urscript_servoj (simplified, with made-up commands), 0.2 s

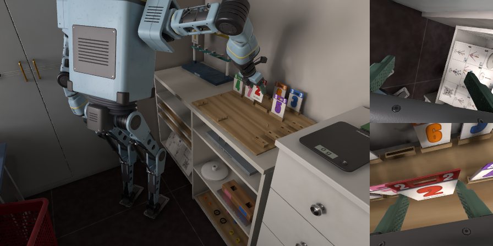R joints 67 116 -94 123 31 -29 84, 268 -622 904, 48 -31 -82, -54 -84 0, 74. L joints 1 26 -48 46 -137 -22 -115, 132 298 441, 55 -22 -80, 66 -48 58, 110. Torso joints 474. Base. Camera -882 -819 1435, 74 39 -55, 45 -89 -3
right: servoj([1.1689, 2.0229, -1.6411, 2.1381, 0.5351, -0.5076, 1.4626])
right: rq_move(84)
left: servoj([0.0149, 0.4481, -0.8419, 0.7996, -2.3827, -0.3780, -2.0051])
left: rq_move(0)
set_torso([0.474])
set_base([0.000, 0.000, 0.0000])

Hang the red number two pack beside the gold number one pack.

right: servoj([1.0722, 2.0233, -1.4439, 2.2134, 0.8112, -0.6117, 1.2978])
right: rq_move(106)
left: servoj([0.0160, 0.4473, -0.8440, 0.7964, -2.3831, -0.3787, -2.0030])
set_base([0.000, 0.000, 0.0001])
